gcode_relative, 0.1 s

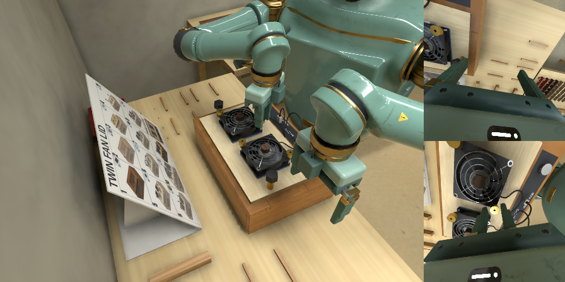R 389 -22 164, 0 0 -100, -98 -21 0, 28. L 514 210 202, 0 0 -100, 33 95 0, 110. Base. Camera 843 323 660, -44 -55 -71, -74 67 -6

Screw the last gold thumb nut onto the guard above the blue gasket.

T1 G91 G1 X0.0 Y0.0 Z0.0 A0.0 B0.0 C0.0 S4.5
